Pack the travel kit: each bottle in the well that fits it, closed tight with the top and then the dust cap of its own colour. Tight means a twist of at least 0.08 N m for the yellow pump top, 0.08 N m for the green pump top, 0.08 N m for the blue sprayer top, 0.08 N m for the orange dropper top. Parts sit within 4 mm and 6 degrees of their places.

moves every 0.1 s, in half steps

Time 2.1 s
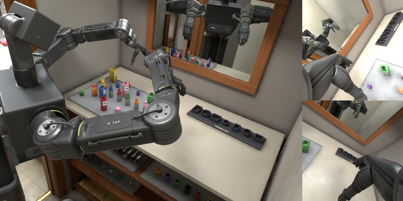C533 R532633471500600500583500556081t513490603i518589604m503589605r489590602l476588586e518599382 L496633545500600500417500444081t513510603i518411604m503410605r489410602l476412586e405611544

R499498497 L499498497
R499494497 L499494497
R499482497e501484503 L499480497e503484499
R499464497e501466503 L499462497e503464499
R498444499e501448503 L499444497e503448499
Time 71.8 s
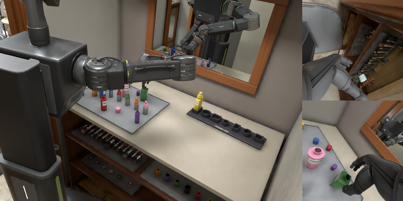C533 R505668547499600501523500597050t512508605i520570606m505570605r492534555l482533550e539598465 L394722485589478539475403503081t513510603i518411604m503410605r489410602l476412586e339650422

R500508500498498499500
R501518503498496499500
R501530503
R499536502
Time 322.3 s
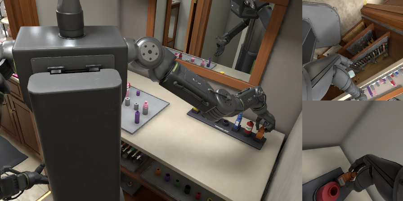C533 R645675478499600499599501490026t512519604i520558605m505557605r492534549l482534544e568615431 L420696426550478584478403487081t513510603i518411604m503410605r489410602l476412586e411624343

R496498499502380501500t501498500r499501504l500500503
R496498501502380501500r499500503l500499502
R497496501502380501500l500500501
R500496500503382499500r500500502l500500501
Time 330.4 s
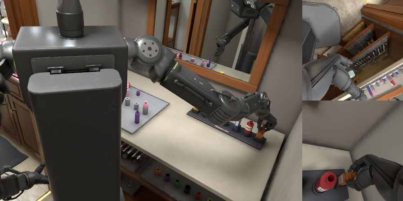C533 R645675478500600500599500516015t509525604i520551605m505553605r492535548l482535543e569611423 L420696426550478584478403487081t513510603i518411604m503410605r489410602l476412586e411624343

R497496501500548500500t508519494i498491497m500490496
R497496501500542500500
R497498501500532500500m499490496r499501499
R496496499500522500500t509520493
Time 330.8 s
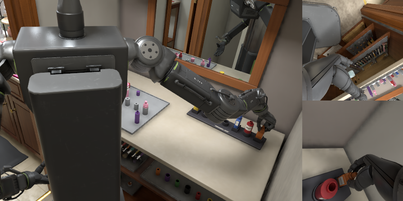C533 R645675478500600500600500494015t509525604i521551605m505553605r491536547l482535543e570612427 L420696426550478584478403487081t513510603i518411604m503410605r489410602l476412586e411624343

R498498499500498500500
Rt511519494
hold
hold
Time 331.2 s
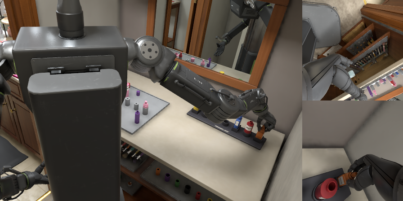C533 R645675478500600500600500497015t510525604i521551605m505553605r491536547l482535543e569612426 L420696426550478584478403487081t513510603i518411604m503410605r489410602l476412586e411624343

R497498501
R497498501500500500500t508516495i498493497m500492497
R497496501500494500500t503506499i499497499m500497499
R497496501500484500500t500499500i500501500m500501500
R497496501500454500500t500499500i500501500
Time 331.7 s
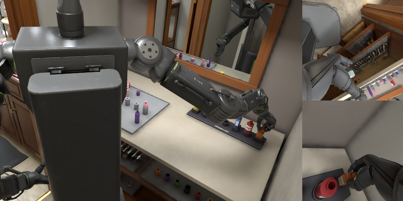C533 R645675479500600500600500500017t509523604i521552605m505554605r491536547l482535543e570612426 L420696426550478584478403487081t513510603i518411604m503410605r489410602l476412586e411624343

R497496501500422500500t501499500i500502500m500502500
R496494499500398500500t501498500i500502500m500502500
R498492499500386500500t501495500i500506500m500505500r500500501l500500501
R501490498503384499500t501491500i500511500m500509500r500499503l500499503
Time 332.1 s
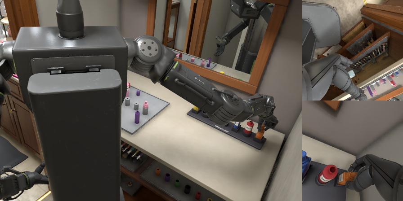C533 R645674478498600499584502554026t510519604i521557605m505558605r491536547l481535543e571609420 L420696425550478583478403487081t513510603i518411604m503410605r489410602l476412586e411624343

R502486501503386499500t502493500r501497504l500499502
R497468503505414497500i499505500r500499505l501499504
R484446505505448497500t501499500l500500503
R453438508503470499500r500500502
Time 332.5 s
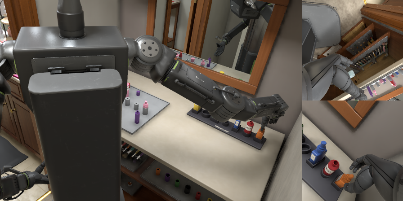C533 R644669479500600500552500586038t512514604i520564605m505564605r491534553l482534548e572607423 L420696426550478584478403487081t513510603i518411604m503410605r489410602l476412586e411624343

R420440508500474500500r500500502l500500501e481508422
R391456512500466500500l500500501e465530424
R376472515500460500500r500500502e460538433
R366486518500454500500e454548448
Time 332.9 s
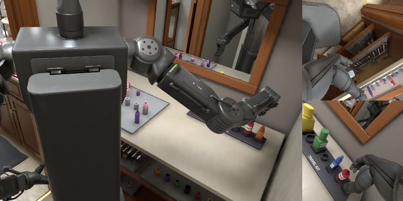C533 R628662481501600500535500594038t512514604i520564605m505564605r491534555l481534549e568610410 L420696425550478584478403487081t513510603i518411604m503410605r489410602l476412586e411624343

R358498518499452502500l501500501e454544454
R355500519501450503500l501499501
R358502518501450503500
R360500519501450503500
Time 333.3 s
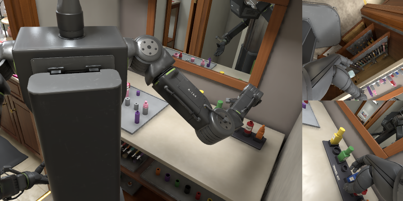C533 R605662484501600500508499600038t512514604i520564605m505564605r492534555l482533550e561616403 L420696426550478584478403487081t513510603i518411604m503410605r489410602l476412586e411624343

R359500516499450502500
R361500515499450502500
R363500515499450502500
R365504516499450502500
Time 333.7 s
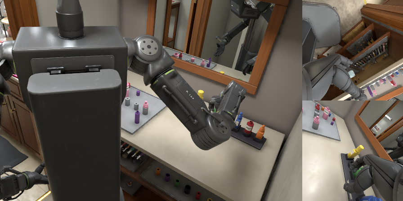C533 R584662486501600501480500598038t512514604i520564605m505564605r492534555l482533550e557617398 L420696426550478584478403487081t513510603i518411604m503410605r489410602l476412586e411624343

R363508515499450502500
R360510517499450502500
R360508519499450502500
R359506520499450502500
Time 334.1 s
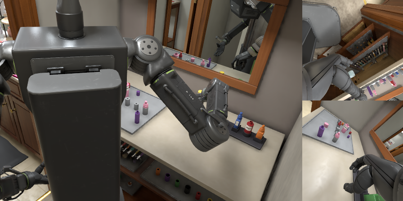C533 R562663489501600500454500589038t512514604i520564605m505564605r492534555l482533550e556618398 L420696426550478584478403487081t513510603i518411604m503410605r489410602l476412586e411624343

R357504520499450502500
R357504520499450502500
R360506519499450502500
R360506519499450502500
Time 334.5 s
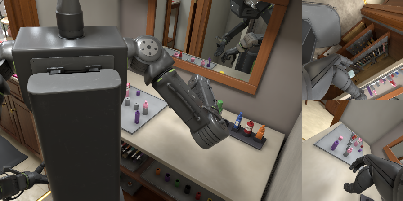C533 R539664492501600500431500572038t512514604i520564605m505564605r492534555l482533550e558619402 L420696426550478584478403487081t513510603i518411604m503410605r489410602l476412586e411624343

R358504518499450502500e526504565
R359504516499450502500e528502576
R361504515499452502500
R363508515501462503500
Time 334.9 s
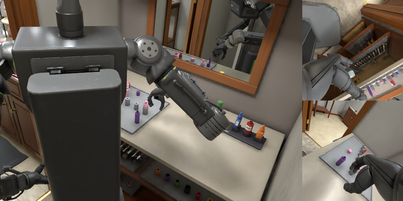C533 R517665495500600500414500551038t512514604i520564605m505564605r492534555l482533550e562620414 L420696426550478584478403487081t513510603i518411604m503410605r489410602l476412586e411624343

R365512514501474503500
R386524510
R414534506
R449530503
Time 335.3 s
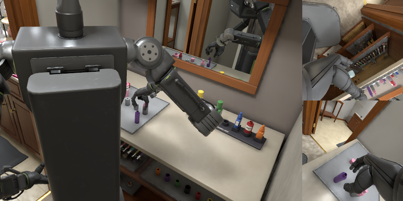C533 R500669496500600500410500543038t512514604i520564605m505564605r492534555l482533550e559626424 L420696426550478584478403487081t513510603i518411604m503410605r489410602l476412586e411624343

R475520500
R491508501500500500500
hold
R498500499
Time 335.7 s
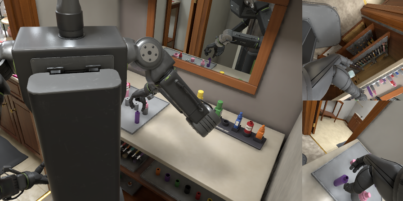C533 R498671496500600500410500543038t512514604i520564605m505564605r492534555l482533550e558627425 L420696426550478584478403487081t513510603i518411604m503410605r489410602l476412586e411624343

hold
R498502499
R500510500
R500522500
R500534500
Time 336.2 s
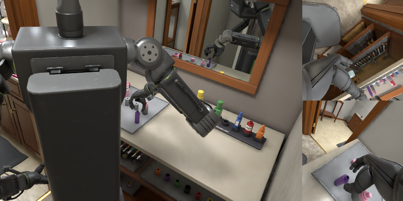C533 R498672496500600500410500543038t512514604i520564605m505564605r492534555l482533550e558628425 L420696426550478584478403487081t513510603i518411604m503410605r489410602l476412586e411624343

R500542500
R500542500
R500534500
hold
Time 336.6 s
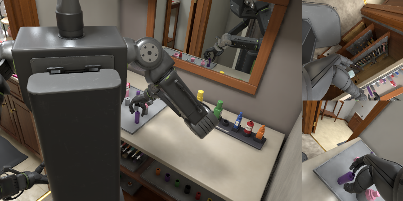C533 R498679496500600500410500543038t512514604i520564605m505564605r492534555l482533550e556629424 L420696426550478584478403487081t513510603i518411604m503410605r489410602l476412586e411624343

hold
R498502499
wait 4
R500500500
hold
hold
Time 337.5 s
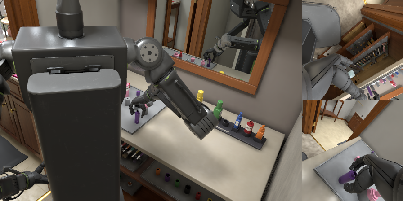C533 R498680496500600500410500543038t512514604i520564605m505564605r492534555l482533550e556629424 L420696426550478584478403487081t513510603i518411604m503410605r489410602l476412586e411624343

Rt501505500i500495500m500495500
hold
Rt500505500i500495500m500495500
Rt500504500i500495500m500495500
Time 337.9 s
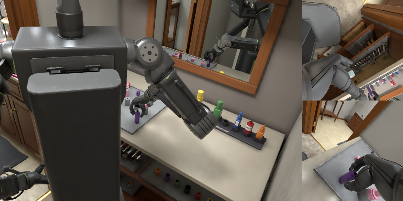C533 R498680496500600500410500543028t513519604i520559605m505559605r492534555l482533550e556629424 L420696426550478584478403487081t513510603i518411604m503410605r489410602l476412586e411624343

Rt500504500i500495500m500495500
Rt500504500i500495500m500495500
Rt500504500i500495500m500495500
Rt500499500i500495500m500495500
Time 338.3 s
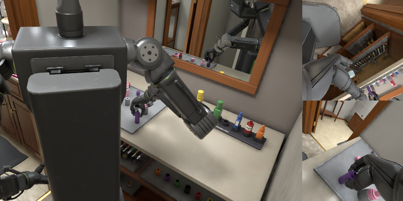C533 R498680496500600500410500543020t513521605i520554606m505553606r492534555l482533550e556629424 L420696426550478584478403487081t513510603i518411604m503410605r489410602l476412586e411624343

R504490501t500503499i500499499m500499499
R515468500t501509498i499498499m500498498r500500499l500500499
R537446501500506500500t501516496i499497498m500496497r500500497l500500498e523476486
R571436501500516500500i499494498l501500498e529464467
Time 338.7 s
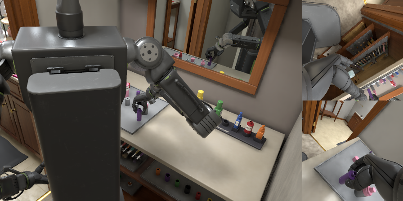C533 R501676496500600500410500544018t513523604i520554605m505553605r492534554l482533549e558627424 L420696426550478584478403487081t513510603i518411604m503410605r489410602l476412586e411624343

R599438504500528500500i499493498m500493498l501500498e526460450
R622444507500538500500r500500498l501500498
R633450511500542500500r500500498
R639456513500546500500r500500498l500500498
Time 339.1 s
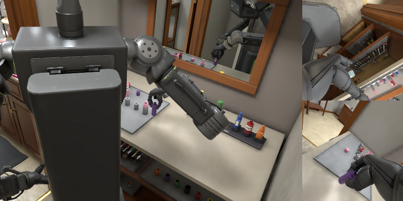C533 R521666497499600501421499562017t512524604i520553605m506553605r492534551l483533546e562621415 L420696426550478583478403487081t513510603i518411604m503410605r489410602l476412586e411624343

R641456513499546497500
R639456511499546497500r500500498l500500498
R639452511499546497500
R639454511501548498500
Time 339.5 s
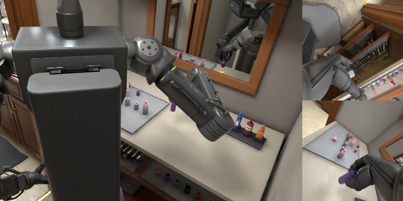C533 R544658499499600500439499579017t512524604i520553605m506553605r492534549l482533544e563617409 L420696426550478583478403487081t513510603i518411604m503410605r489410602l476412586e411624343

R639454511501548498500t502513496r500501499l500501499
R638454508501548498500
R638454508501546498500
R637452510501546498500
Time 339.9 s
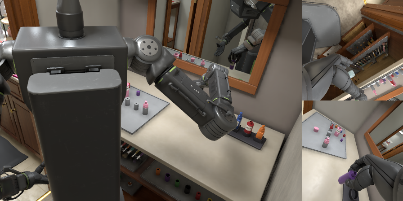C533 R566651500499600501462499592017t513524604i520553605m506553605r492534548l482534543e563615407 L420696426550478583478403487081t513510603i518411604m503410605r489410602l476412586e411624343

R637452512498546499500t501512497r500501499l500501499
R637450516498548499500
R638460514501548498500
R639480511501548498500
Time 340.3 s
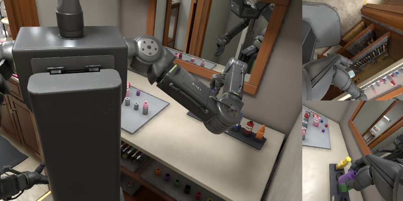C533 R589644502499600500487500599017t513523604i520553605m506553605r492535547l482535542e567612411 L420696426550478584478403487081t513510603i518411604m503410605r489410602l476412586e411624343

R632514506501546498500
R617554508501546498500
R594590509499542497500
R566618504499534497500
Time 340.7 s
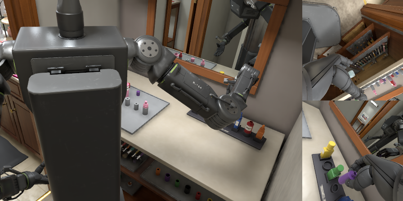C533 R606650503499600501509499600017t513523604i520553605m506553605r492535547l482535542e568612417 L420696426550478584478403487081t513510603i518411604m503410605r489410602l476412586e411624343

R541624503499524496500
R521614500
R508588501
R500554500501502498500
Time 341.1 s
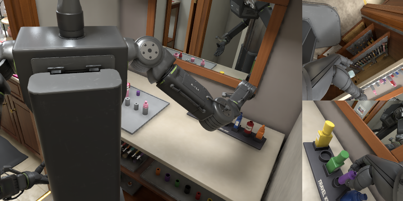C533 R612669504500600500519500598017t513523604i520553605m506553605r492535547l482535542e565618421 L420696426550478584478403487081t513510603i518411604m503410605r489410602l476412586e411624343

hold
hold
hold
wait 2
R497502501501500498500
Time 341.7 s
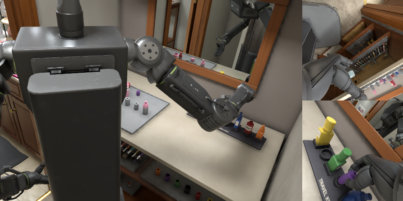C533 R612672504500600500519500598017t513523604i520553605m506553605r492535547l482535542e565619422 L420696426550478584478403487081t513510603i518411604m503410605r489410602l476412586e411624343

R496504501501500496500
R496506501
R496508501
R496512499
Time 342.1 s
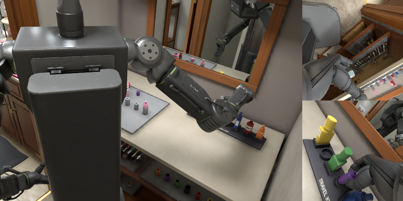C533 R612673504502600501519499598017t513523604i520553605m506553605r492535547l482535542e564619422 L420696426550478584478403487081t513510603i518411604m503410605r489410602l476412586e411624343

R498514499
R498514499
R497512501
R497510501
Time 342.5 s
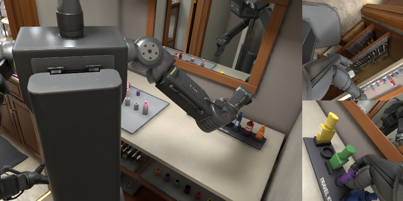C533 R611676504501600501519499598017t513523604i520553605m506553605r492535547l482535542e564620422 L420696426550478584478403487081t513510603i518411604m503410605r489410602l476412586e411624343

R497512501
R497512501
R497514501
R497512501
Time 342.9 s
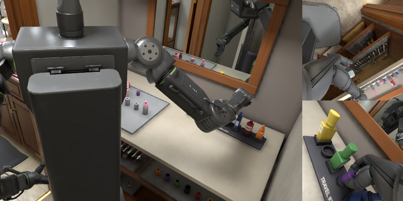C533 R611678504501600501519499598017t513523604i520553605m506553605r492535547l482535542e563621423 L420696426550478584478403487081t513510603i518411604m503410605r489410602l476412586e411624343

R499512502
hold
hold
R498502499
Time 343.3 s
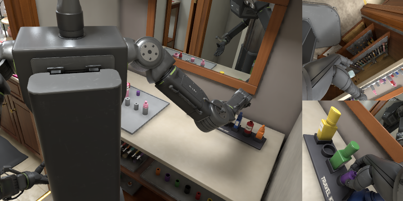C533 R612679504502600501519499598017t513523604i520553605m506553605r492535547l482535542e563621424 L420696426550478584478403487081t513510603i518411604m503410605r489410602l476412586e411624343

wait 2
R498500499t501507498i500497499m500497498
R498498499t500501500i500499500m500499500
R498494499t500499500i500501500m500501500
R497486501t500498500i500502500m500502500
R497464503t500498500i500502500m500502500
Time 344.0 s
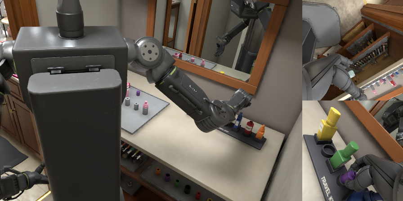C533 R612678504501600501519499598021t513521604i520555605m506555605r492535547l482535542e563621424 L420696426550478584478403487081t513510603i518411604m503410605r489410602l476412586e411624343

R496438505t500498500i500503500m500503500e517474485
R487406507500496500500t500493500i500508500m500509500r500500501l500499501
R474382511500492500500t500494500i500508500m500509500r500499505l500498504
R449376522500486500500l500499503
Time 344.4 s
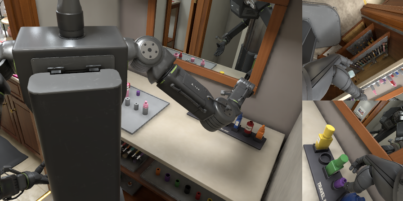C533 R610664505502600501517498599035t513515604i520563605m506563605r492534550l482533545e566617420 L420696426550478584478403487081t513510603i518411604m503410605r489410602l476412586e411624343

R426384535500482500500r500499503l501499505
R399414548499480502500r500500502
R381446557499478502500l500500503
R366478558497478501500r500500502
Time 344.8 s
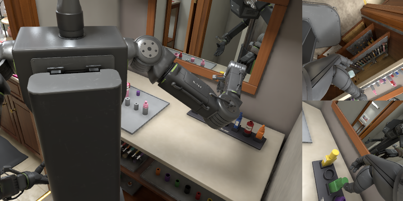C533 R594650512502600501506499600038t513514604i520564605m506565605r492534553l482533549e568613419 L420696426550478584478403487081t513510603i518411604m503410605r489410602l476412586e411624343

R359498556497478501500l500500501
R352508556499478502500r500500502
R350512555501478503500e502504539
R352514558501478503500
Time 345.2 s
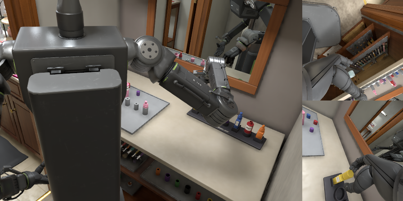C533 R571651521502600501494499600038t513514604i520564605m506565605r492534555l482533550e568614424 L420696426550478584478403487081t513510603i518411604m503410605r489410602l476412586e411624343

R352516556499478502500
R355512555499478502500
R355508555499478502500
R356506557501478503500
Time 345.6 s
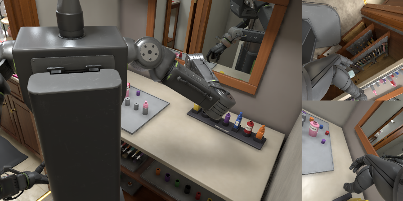C533 R548653531501600500482500598038t513514604i520564605m506565605r492534555l482533550e569614434 L420696426550478584478403487081t513510603i518411604m503410605r489410602l476412586e411624343

R357510562501478503500
R357512562502476501500
R355512559502476501500
R357510555502478501500
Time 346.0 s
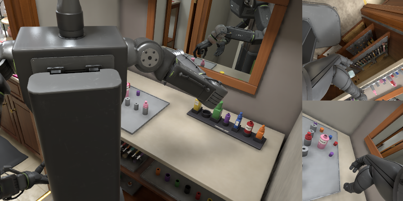C533 R525656540501600500470500595038t513514604i520564605m506565605r492534555l482533550e566614450 L420696426550478584478403487081t513510603i518411604m503410605r489410602l476412586e411624343

R357510553501478503500
R360510552501478503500
R362510553501478503500
R360510552501478503500
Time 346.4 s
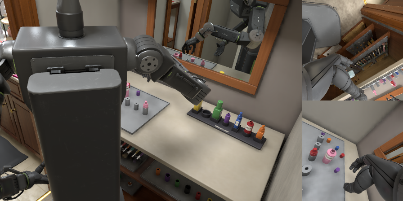C533 R503658549501600500459500591038t513514604i520564605m506565605r492534555l482533550e555621464 L420696426550478584478403488081t513510603i518411604m503410605r489410602l476412586e411624343

R357512553500476500500
R357514555500476500500
R356516557502478501500
R352516556502478501500
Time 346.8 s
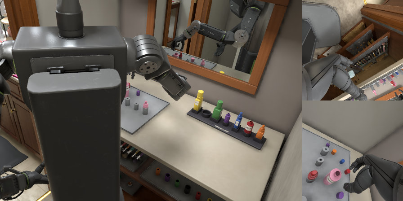C533 R481661558500600499448501585038t513514604i520564605m506565605r492534555l482533550e538626477 L420696426550478584478403488081t513510603i518411604m503410605r489410602l476412586e411624343

R351518553502478501500
R355524548502478501500
R363536543502480501500
R379562537
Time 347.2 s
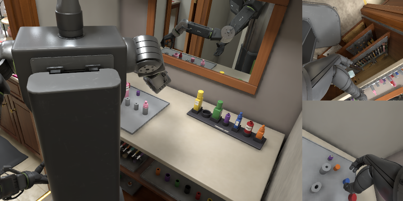C533 R458666566500600499438501579038t513514604i520564605m506565605r492534555l482533550e518626487 L420696426550478584478403488081t513510603i518411604m503410605r489410602l476412586e411624343

R402584532
R432596523
R459590510
R480562502
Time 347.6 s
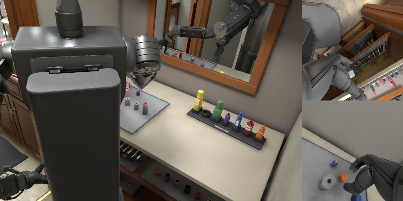C533 R447680570500600499437501578038t513514604i520564605m506565605r492534555l482533550e501624491 L420696426550478584478403488081t513510603i518411604m503410605r489410602l476412586e411624343

hold
hold
hold
hold
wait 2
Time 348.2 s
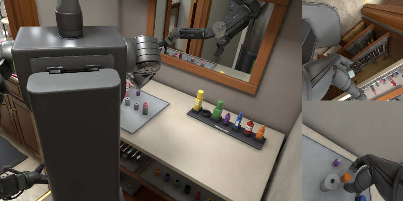C533 R446683570500600500437500578038t513514604i520564605m506565605r492534555l482533550e499624490 L420696426550478584478403488081t513510603i518411604m503410605r489410602l476412586e411624343

hold
R503496499
hold
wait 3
R498508499
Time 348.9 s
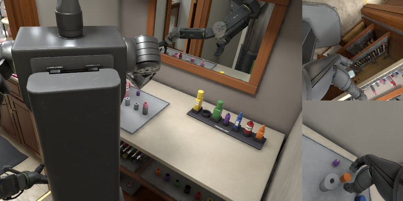C533 R447683570500600500437500578038t513514604i520564605m506565605r492534555l482533550e499624490 L420696426550478584478403488081t513510603i518411604m503410605r489410602l476412586e411624343

R498518499
R496526499
R496526499
R498518499
